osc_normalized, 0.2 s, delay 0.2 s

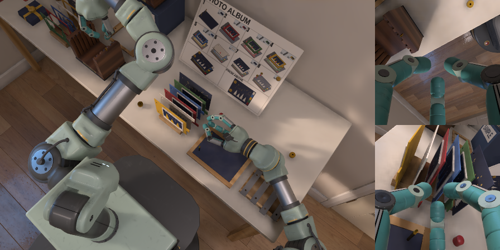R 469 39 905, 0 97 -25, 100 -1 -2, 17, tips 0 -16 147, 14 8 146, -14 8 147. L 404 439 1115, 0 0 -100, 0 -100 0, 19, tips 0 18 147, 15 -9 147, -15 -9 147. Base. Camera 84 -161 1802, 33 26 -91, 65 -76 2

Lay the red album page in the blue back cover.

[0.002, 0.006, -0.001, 0.000, 0.000, 0.000, 0.76, 0.000, 0.000, 0.000, 0.000, 0.000, 0.000, 0.000, 0.000, 0.000, 0.000, 0.000, 0.000, 0.000, 0.000, 0.000, 0.72, 0.000, 0.000, 0.000, 0.000, 0.000, 0.000, 0.000, 0.000, 0.000, 0.000, 0.000, 0.000]
